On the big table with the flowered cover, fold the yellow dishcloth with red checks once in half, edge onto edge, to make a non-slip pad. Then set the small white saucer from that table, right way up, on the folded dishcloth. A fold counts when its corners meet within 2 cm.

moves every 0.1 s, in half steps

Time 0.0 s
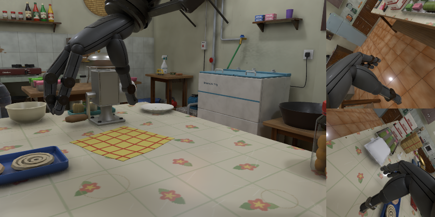C513 R478516333499600500418500443081t513490603i518589604m503590605r489590602e546412338 L485499193500600500582500557081t513510603i518411604m503411605r489410602e574423229

Rt500501500i500499500m500499500r500499500
R502502520500508500500t500512501i500488501m500488500r500488500
R503506548500522500500t500511501i500486501
R507510580500538500500t500514500i500487500m500488500r500489500
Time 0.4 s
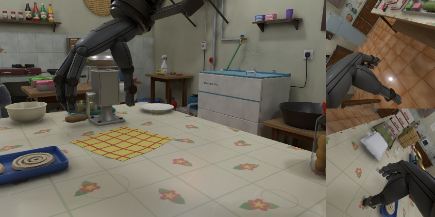C513 R478516339499600500412500453066t513500604i518577605m503579605r490579602e546413338 L485499193501600500582499557081t513510603i518411604m503411605r489410602e574423229

R507514604499548499500t500502500i500499500m500499500r500494500
R508518617499554499500t500514500i500493500m500496500r500494500
R508522619501556499500t500503500i500497500m500495500
R508524617503554500500t501515499i500492500m500496500
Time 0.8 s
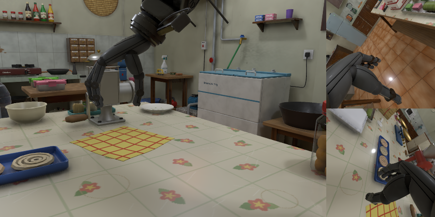C513 R480521364500600500400500491051t513509605i518571605m503574605r490573602e544415342 L485499193501600500582500557081t513510603i518411604m503411605r489410602e574423229

R509528615501554501500t502527495i500485498m500491499
R509532615500554500500t500497500i500501500m500499500
R506536615500554500500t499488501i500506500
R506538615501552499500
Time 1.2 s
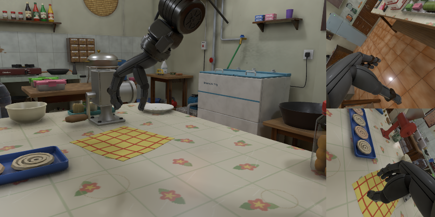C513 R481527386500600499404500527042t513515604i518568605m503571605r490572602e539422348 L485499193500600500582500557081t513510603i518411604m503411605r489410602e574423229

R509540612501552499500m500501500
R509538600501546501500
R507532583501538501500
R503520551501524499500
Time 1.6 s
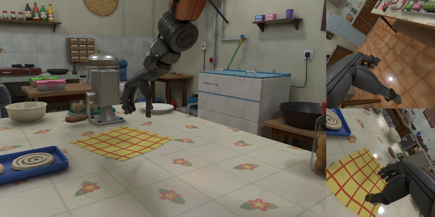C513 R483535408500600500418500557052t512507605i518571605m503572605r490572602e533432354 L485499193501600500582500557081t513510603i518411604m503411605r489410602e574423229

R500506521500510500500
R498498504501502501500
hold
hold
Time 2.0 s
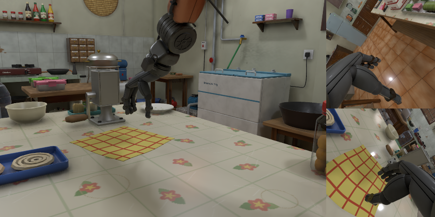C513 R483536411500600500421500561052t512507605i518571605m503572605r490572602e532433355 L485499193501600500582500557081t513510603i518411604m503411605r489410602e574423229

R497502500
R487510504
R474522510
R458534516
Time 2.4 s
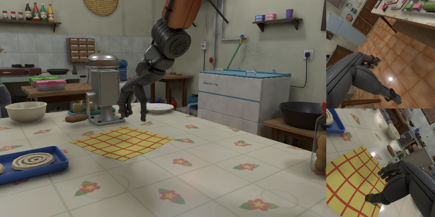C513 R479540412500600500421500561052t512507605i518571605m503572605r490572602e530436356 L485499193500600500582500557081t513510603i518411604m503411605r489410602e574423229

R454544517
R468550512
R485550508500502500500
R494538503
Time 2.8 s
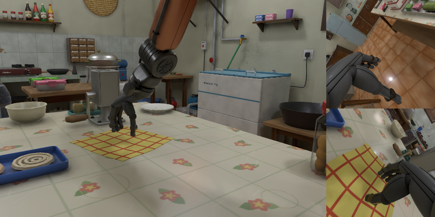C513 R473550414500600500421500562052t512507605i518571605m503572605r490572602e525447359 L485499193501600500582500557081t513510603i518411604m503411605r489410602e574423229

R499526501
R500518500
R500512500
R500506500
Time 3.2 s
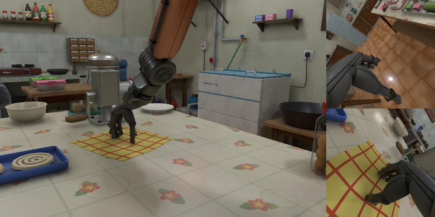C513 R473554414500600500421500562052t512507605i518571605m503572605r490572602e523451359 L485499193501600500582500557081t513510603i518411604m503411605r489410602e574423229

hold
hold
R500504500
R500508500
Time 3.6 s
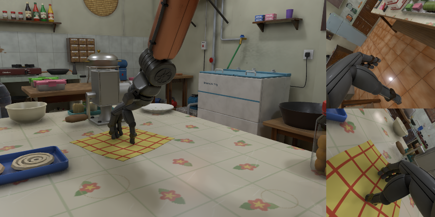C513 R473554415500600500421500562052t512507605i518571605m503571605r490572602e523452359 L485499193500600500582500557081t513510603i518411604m503411605r489410602e574423229

R503508500
hold
hold
R501506499t500504499i500495500m500495500r500495500
R501504499
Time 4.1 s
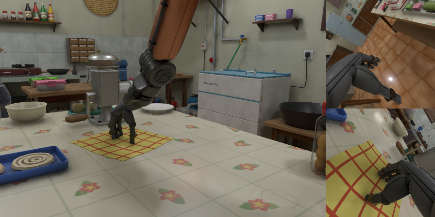C513 R473554415499600500421499562049t512508604i518570605m503570605r490570602e523452359 L485499193500600500582500557081t513510603i518411604m503411605r489410602e574423229

Rt500505500i500495500r500495500
Rt500505500i500495500m500496500r500495500
Rt500505500i500495500m500496500r500495500
Rt500504500i500495500m500496500r500495500
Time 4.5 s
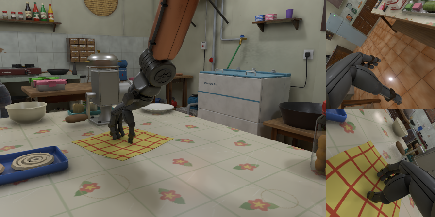C513 R473554415499600500421499562039t513514604i518566605m503565605r490564602e523452359 L485499193500600500582500557081t513510603i518411604m503411605r489410602e574423229

Rt500504500i500495500m500496500r500495500
Rt500504500i500495500m500496500r500495500
Rt500504500i500495500m500496500r500495500
Rt500504500i500495500m500496500r500495500
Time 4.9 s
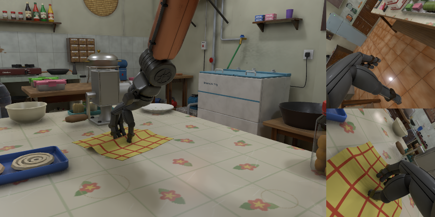C513 R473554415499600500421499562031t513518604i518562605m504560605r490558602e523452359 L485499193500600500582500557081t513510603i518411604m503411605r489410602e574423229

Rt500504500i500495500m500496500r500495500
Rt500504500i500495500m500496500r500495500
Rt500504500i500495500m500496500r500495500
Rt500504500i500495500m500496500r500494500
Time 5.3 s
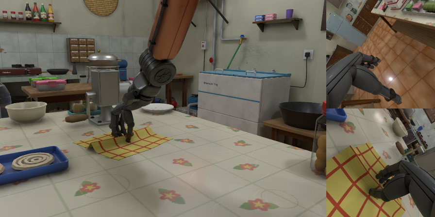C513 R473554415499600500421499561023t513522604i518558605m504555605r490552602e523452359 L485499193500600500582500557081t513510603i518411604m503411605r489410602e574423229

Rt500504500i500494500m500496500r500494500
Rt500505500i500494500m500496500
Rt500505500i500494500m500496500
Rt500505500i500494500m500496500
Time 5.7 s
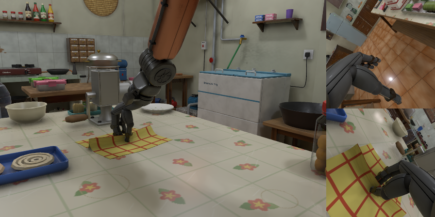C513 R473554415500600500421499561014t513526605i518552606m504551605r490547602e523452359 L485499193500600500582500557081t513510603i518411604m503411605r489410602e574423229

Rt500506500i500494500m500495500
Rt500506499
R501502499t502516494i499490496m500496498r500496500
R503496500t503528486i499482492m500492496r500495500
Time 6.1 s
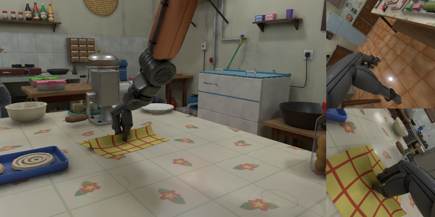C513 R473554414500600500421500561000t513534603i517546605m503547604r489545603e523452359 L485499193501600500582500557081t513510603i518411604m503411605r489410602e574423229

R504480499t503526486i499483492m500492496
R504462496t503523488i500485493m500493497
R506444492t504521490i501486494m501495498
R509430489t502518492i499488495r500499500
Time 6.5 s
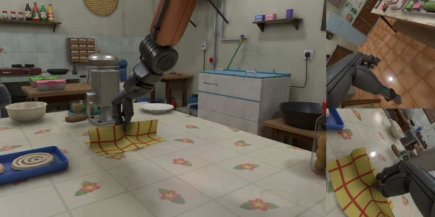C513 R474545413500600500421500562000t514535603i518546605m503545604r490542602e526445359 L485499193501600500582500557081t513510603i518411604m503411605r489410602e574423229

R512424484t501514494i498490496m501496499
R518428478t501511496i499491497m500498499
R532444458499500499500t500509497i499492497
R550462439496500496500t500507498i499493498m500498500
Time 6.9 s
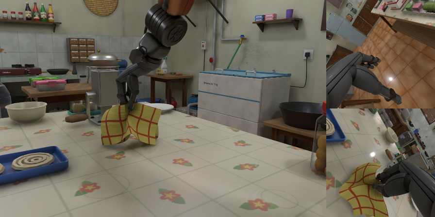C513 R479531407501600500421501562000t513534603i517546605m503546604r490541602e533432354 L485499193501600500582500557081t513510603i518411604m503411605r489410602e574423229

R561476424495500494500t500506498i500494498m500499500r500499500
R565486420497500494500t500504499i500495498
R565490417497500494500t500503499
R565490417496500496500t500502500i499496499
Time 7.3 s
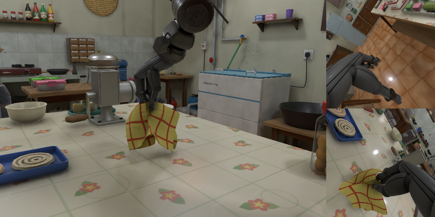C513 R493528389504600497422505562000t513534604i518546605m503546605r490540602e538420344 L485499193501600500582499557081t513510603i518411604m503411605r489410602e574423229

R565490420495502494500t500501500i499497499
R565490423m501500500
R555490432497500494500t500501500
R540492448
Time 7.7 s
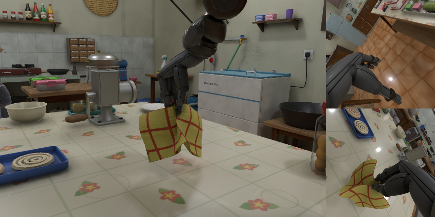C513 R505527375507600495422509562000t513533604i517546605m504546605r490540602e545412335 L485499193501600500582500557081t513510603i518411604m503411605r489410602e574423229

R523496472497500497500t500501500i500498500
Rt500501500
Rr500499500
hold
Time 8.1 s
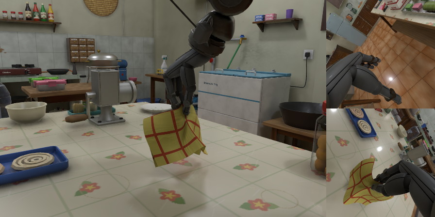C513 R508526371508599493423511562001t512532605i517545606m504546605r490540603e548410334 L485499193501600500582500557081t513510603i518411604m503411605r489410602e574423229

Rm499499500
hold
R499498501
R499496501m500499500r500499500
